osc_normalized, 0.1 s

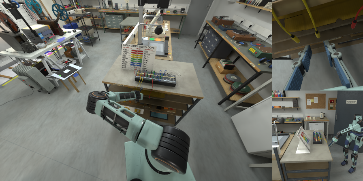R 586 -9 770, 52 -20 -83, -36 -93 0, 36. Base. Camera -2 122 1593, 64 -10 -76, -16 -99 0

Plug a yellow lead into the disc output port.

[0.000, 0.000, 0.000, 0.000, 0.000, 0.000, 0.48, 0.000, 0.000, 0.000]
